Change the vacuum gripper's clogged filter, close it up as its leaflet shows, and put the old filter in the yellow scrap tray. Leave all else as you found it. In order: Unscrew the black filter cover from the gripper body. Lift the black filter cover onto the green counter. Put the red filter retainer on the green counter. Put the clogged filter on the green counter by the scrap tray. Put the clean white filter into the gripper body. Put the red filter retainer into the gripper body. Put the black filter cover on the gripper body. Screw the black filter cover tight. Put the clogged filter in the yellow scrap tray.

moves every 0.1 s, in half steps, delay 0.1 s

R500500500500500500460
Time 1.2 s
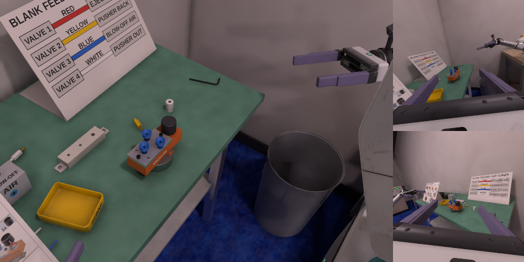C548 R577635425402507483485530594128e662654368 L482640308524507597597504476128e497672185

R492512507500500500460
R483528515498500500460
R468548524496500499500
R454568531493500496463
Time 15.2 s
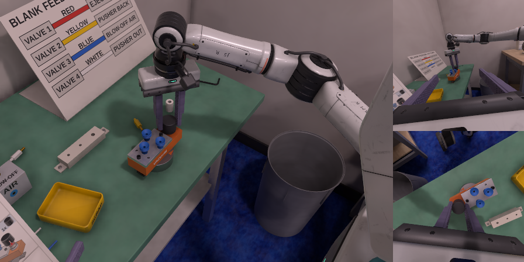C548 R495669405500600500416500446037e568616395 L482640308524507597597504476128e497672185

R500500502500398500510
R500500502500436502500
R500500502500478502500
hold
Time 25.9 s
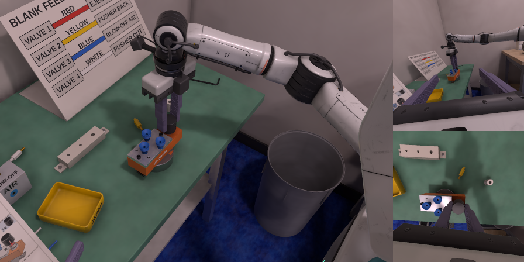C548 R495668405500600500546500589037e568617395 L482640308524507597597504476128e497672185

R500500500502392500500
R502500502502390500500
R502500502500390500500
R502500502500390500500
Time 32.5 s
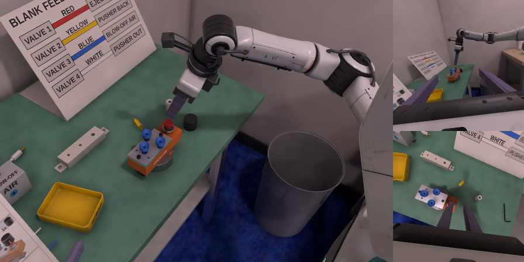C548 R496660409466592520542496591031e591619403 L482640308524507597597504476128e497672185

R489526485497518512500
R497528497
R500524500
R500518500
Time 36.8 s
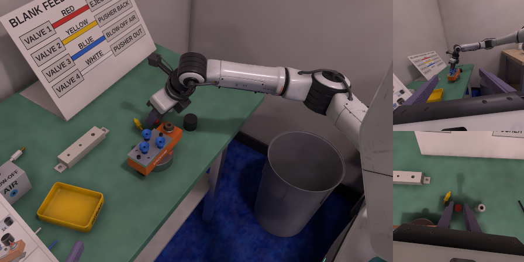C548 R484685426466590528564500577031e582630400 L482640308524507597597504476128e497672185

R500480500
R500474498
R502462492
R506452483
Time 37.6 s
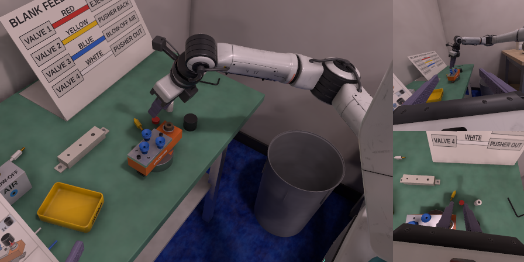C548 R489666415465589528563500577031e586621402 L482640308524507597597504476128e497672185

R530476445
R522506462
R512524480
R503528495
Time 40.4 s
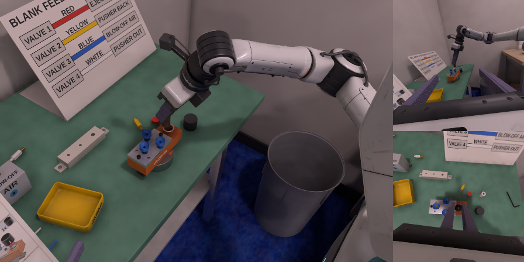C548 R492655400465589528561499579020e586618402 L482640308524507597597504476128e497672185

R463482414500490500500
R459502414500490500500
R458520417500488500500
R459538426500486500500
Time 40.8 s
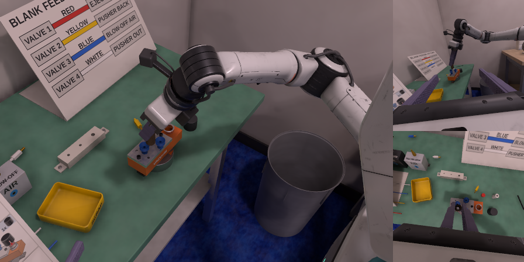C548 R483653379463589526554499584020e571615396 L482640308524507597597504476128e497672185

R461554434498486500500
R465566445498486500500e469526483
R470576459498486502500e482528490
R477574473498488502500e491532494
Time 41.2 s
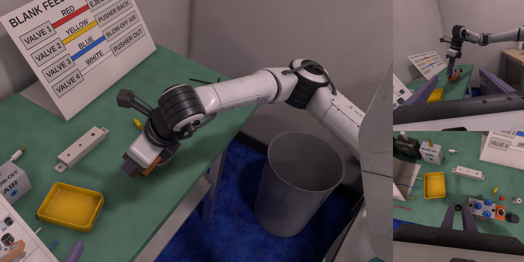C548 R476665368461590522546499589020e565619393 L482640308524507597597504476128e497672185

R487562485498490502500e498536498
R495546493e504526501
R498536498
R500524500
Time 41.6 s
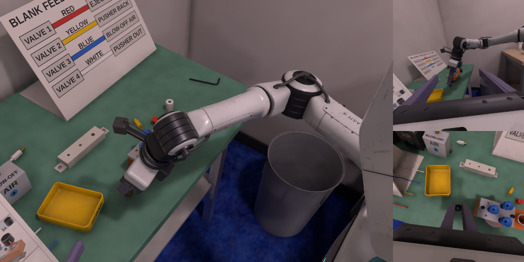C548 R473678365459590518541500591020e564626392 L482640308524507597597504476128e497672185

R500516500
R500510500
R500506500
R500502500500500500510
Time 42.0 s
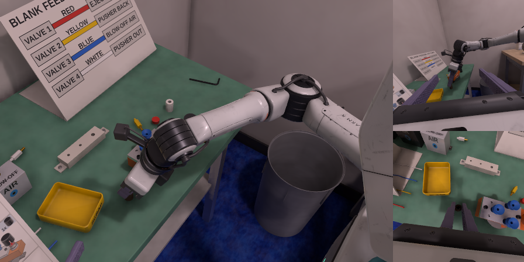C548 R473681365459590518541500591020e564628392 L482640308524507597597504476128e497672185

hold
hold
hold
hold
hold
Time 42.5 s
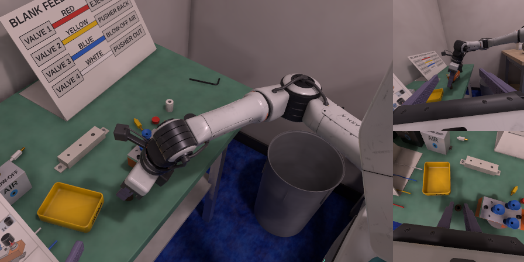C548 R473681365459590518541500591030e564628392 L482640308524507597597504476128e497672185

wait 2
R500496500
R500490500
R500480500
R500472500500500500513
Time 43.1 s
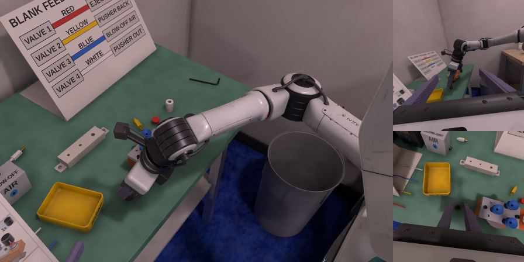C548 R473680365459590518541500591030e564627392 L482640308524507597597504476128e497672185

R502460502500500498500
R502448511500502498500
R507434532502506498500
R515432556502508498500
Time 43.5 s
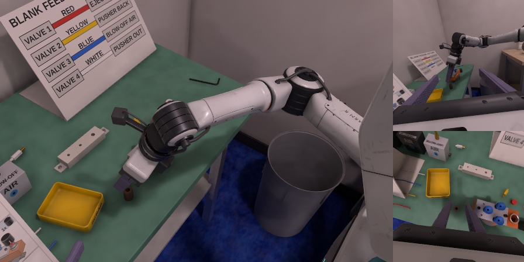C548 R473670367460590519542500591043e563623392 L482640308524507597597504476128e497672185

R518448578502508498500
R523468593502510498500
R526484600502512498500
R526494600504512499500
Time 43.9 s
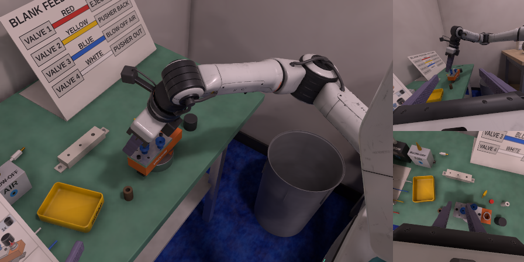C548 R478660385463590523549497587043e569618396 L482640308524507597597504476128e497672185

R526502600504512501500
R527508602502512500500
R527512602500510502500
R528516600500510502500
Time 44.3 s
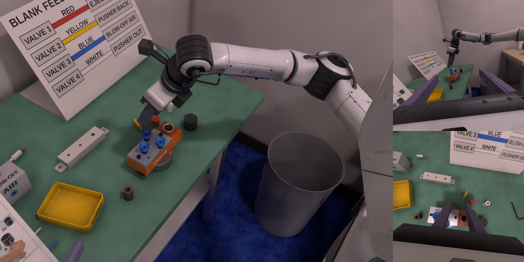C548 R485661410465589528557497582043e581619400 L482640308524507597597504476128e497672185

R528520598502512502500
R526522598501510504500
R525526595499508504500
R524532587499508504500
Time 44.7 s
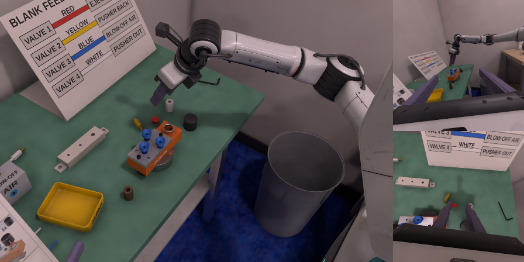C548 R490665429465589530562498578043e586621402 L482640308524507597597504476128e497672185

R517536563
R512534539500504502500
R506520520
hold
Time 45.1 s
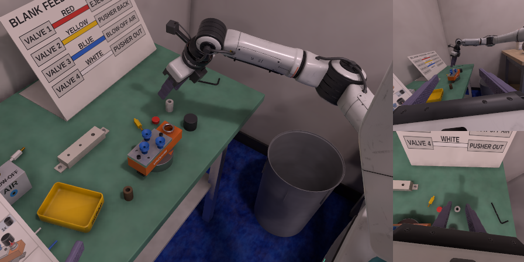C548 R493673441465589530565500576043e589625403 L482640308524507597597504476128e497672185

hold
hold
R499514496
R499526494500500500490
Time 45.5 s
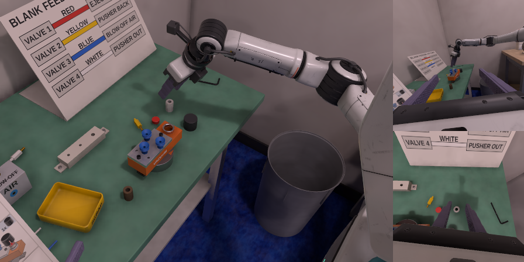C548 R493673441465588530565500576043e589625403 L482640308524507597597504476128e497672185

R499530496
R498528498
R500524498
R500516498
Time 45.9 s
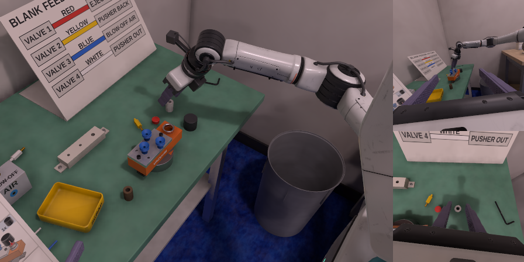C548 R493680440465589530565500576033e590628403 L482640308524507597597504476128e497672185

R500510500
R500506500
R500504500
R500502500500500500484
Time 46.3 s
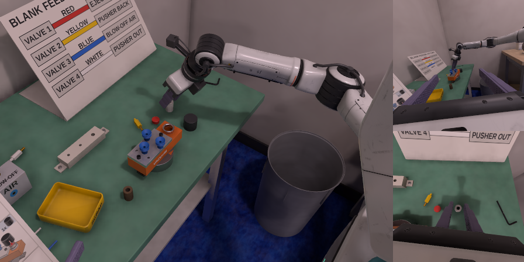C548 R493681440465588530565500576033e590628402 L482640308524507597597504476128e497672185

hold
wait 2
R500494500500500500496
R500486500
R500474500
